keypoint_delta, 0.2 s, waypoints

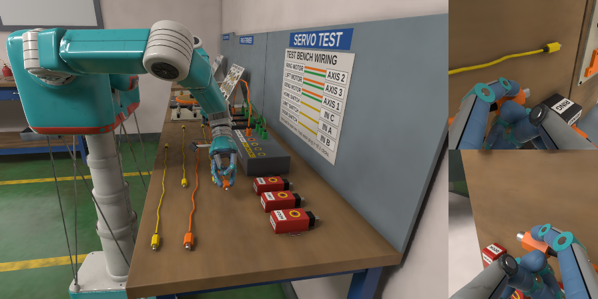R 6 364 634, 9 75 -66, 62 47 62, 0, tips 0 26 79, 20 0 127, 0 20 126, 15 0 93. L -79 364 1218, -9 77 63, -77 -45 45, 0, tips 0 -26 79, 14 0 124, 0 -24 128, 15 0 93. Base. Camera 1256, 0 39 92, 100 0 0

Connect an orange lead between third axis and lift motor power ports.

R504473504491511511492509511t500497505i491501497m500489496r504500491 L499470513501516480503512481t500502505i491500496m499514496r503500491 B500500500
